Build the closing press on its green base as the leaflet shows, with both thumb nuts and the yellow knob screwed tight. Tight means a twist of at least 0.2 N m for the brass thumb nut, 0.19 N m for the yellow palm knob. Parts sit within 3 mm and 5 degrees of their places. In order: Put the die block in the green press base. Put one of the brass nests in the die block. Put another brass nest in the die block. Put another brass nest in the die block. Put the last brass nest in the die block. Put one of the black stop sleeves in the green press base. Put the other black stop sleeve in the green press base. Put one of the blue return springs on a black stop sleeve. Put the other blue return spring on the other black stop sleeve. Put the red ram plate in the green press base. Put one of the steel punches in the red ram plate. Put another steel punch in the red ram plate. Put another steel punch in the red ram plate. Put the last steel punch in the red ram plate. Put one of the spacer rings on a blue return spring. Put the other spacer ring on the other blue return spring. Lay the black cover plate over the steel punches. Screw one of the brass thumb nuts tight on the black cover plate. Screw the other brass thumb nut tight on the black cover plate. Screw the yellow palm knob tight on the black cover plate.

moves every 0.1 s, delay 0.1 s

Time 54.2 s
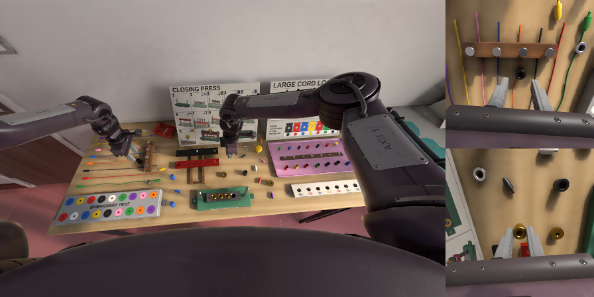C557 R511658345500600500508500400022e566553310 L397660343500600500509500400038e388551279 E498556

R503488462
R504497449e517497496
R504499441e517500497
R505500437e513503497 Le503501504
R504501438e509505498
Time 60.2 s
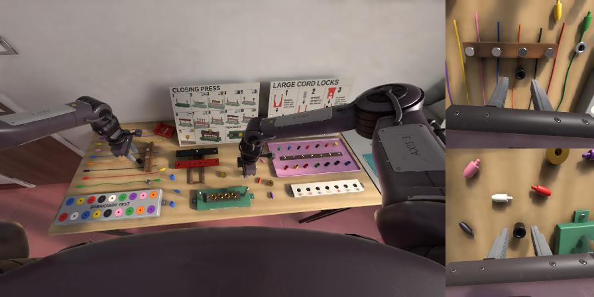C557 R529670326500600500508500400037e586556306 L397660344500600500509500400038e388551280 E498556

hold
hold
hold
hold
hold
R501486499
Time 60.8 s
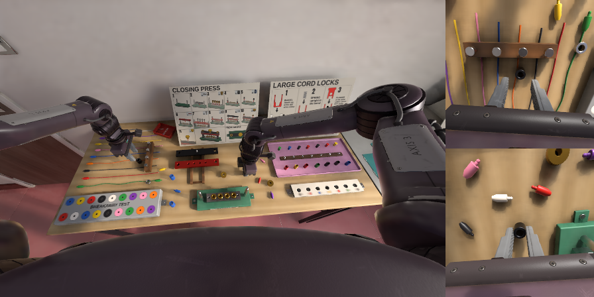C557 R529670326499600500508500400021e586556306 L397660344500600500509500400038e388551280 E498556

R501472499
R500460495
R499454488
R498455473e511475494
R497460458
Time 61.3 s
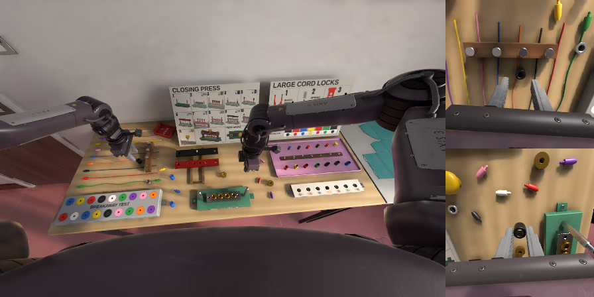C557 R529652323499600500508500400021e591548304 L397660343500600500509500400038e388551280 E498556

R496466452500500499500
R497472453
R498485462
R498496474
R499501486
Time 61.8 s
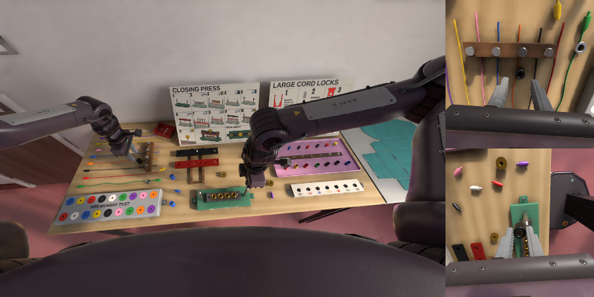C557 R527638301500600501508501400021e595540302 L397660344500600500509500400038e388552280 E498556

hold
R501500498
hold
hold
hold
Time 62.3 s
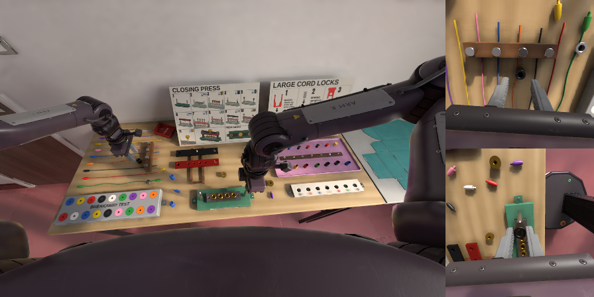C557 R526638299500600500508500400021e594541302 L397660344500600500509500400038e388552280 E498556

hold
R501501499
R501503499
R501504499
R501504499
R501504499e498500501
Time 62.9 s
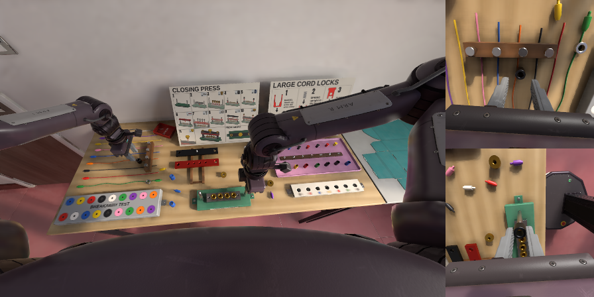C557 R526640299500600500508500400021e594541302 L397660344500600500509500400038e388552280 E498556

R501504499e498500501
R500504499e500503501
R501504498e499503501
R501504499
R501504499
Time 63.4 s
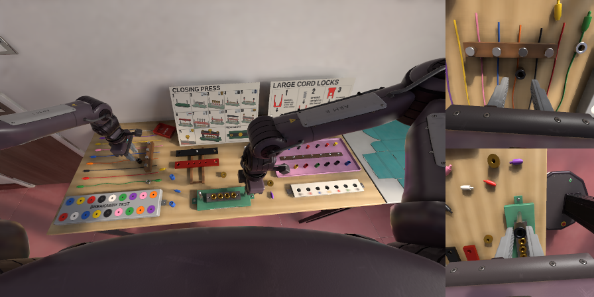C557 R526642299500600500508500400021e593542302 L397660344500600500509500400038e388552280 E498556

R501504499
R501504499
R501503499
hold
hold
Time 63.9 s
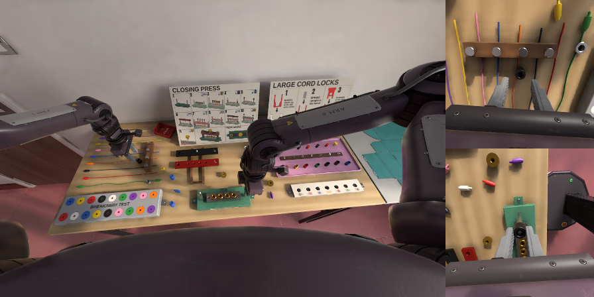C557 R526645299500600500508500400021e593544303 L397660344500600500509500400038e388552280 E498556

hold
R501508499
R501517499
R501524499
R501527499
R501529499
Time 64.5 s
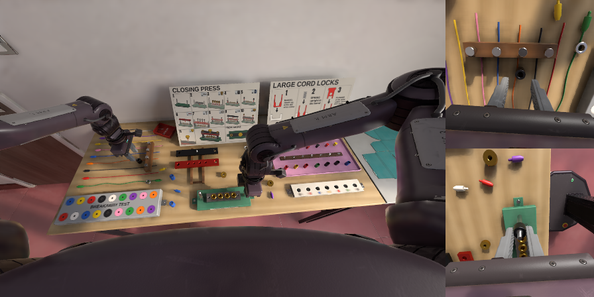C557 R526650299500600500508500400021e592548304 L397660344500600500509500400038e388552280 E498556

R501528499e494514503
R501521499
R501514499500500500514
R501507499500500500513
R501502498
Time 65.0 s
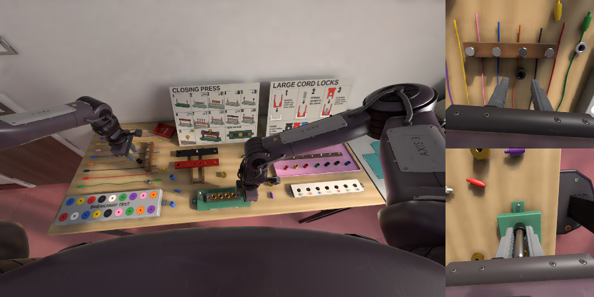C557 R526665299500600500508500400021e589556305 L397660344500600500509500400038e388552280 E498556

hold
hold
hold
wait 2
R503489501 L501510498
R507479503 L501521498
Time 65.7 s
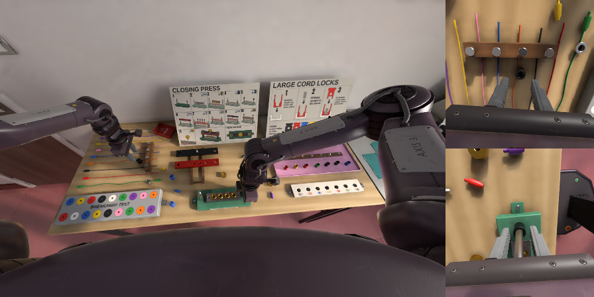C557 R526665299500600500508500400034e589556305 L397660344500600500509500400038e388552280 E498556

R518479508 L501523498
R530485516500500501503 L502518499500500500462
R543490523e537485477 L502509498
R551493527500500500500e536490474 L502502499
R554494529e538499469
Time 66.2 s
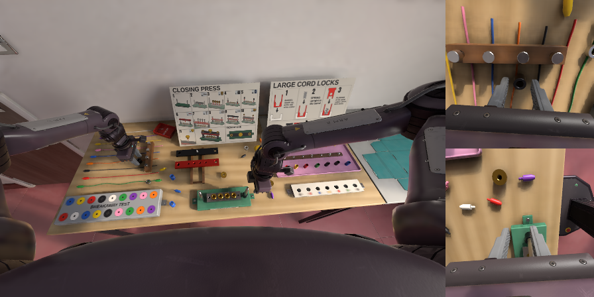C557 R539656306499600500508500400037e602548297 L398670343501600500509499400038e391557282 E498556

R554494529
R554495529
R554494530
R553493530e514503482
R553494529
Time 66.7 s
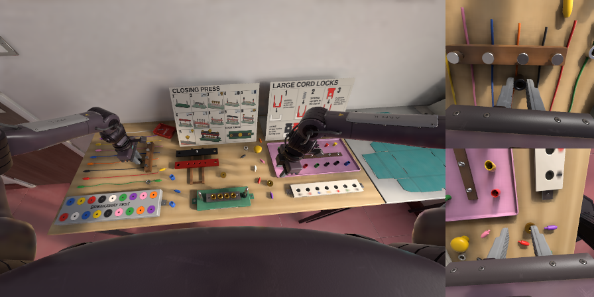C557 R568654322499600500508500400037e618547282 L397671343500600500509500400021e390557283 E498556

R551495526
R545494525
R534495519
R522496512
R510498505
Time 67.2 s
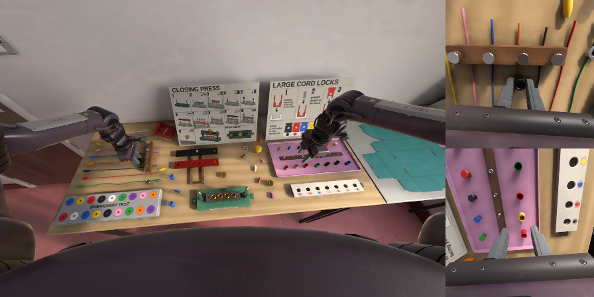C557 R593651337499600500508500400037e622547276 L397670343500600500509500400021e390557282 E498556

hold
R500499499
hold
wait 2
R499500498
hold
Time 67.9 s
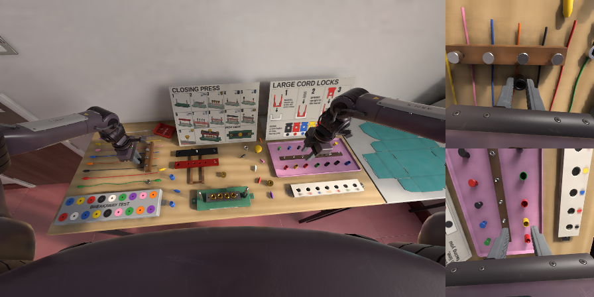C557 R596650338500600500508500400037e622547277 L397670343500600500509500400021e390557282 E498556

hold
hold
L500486499
L500473498
L503463497
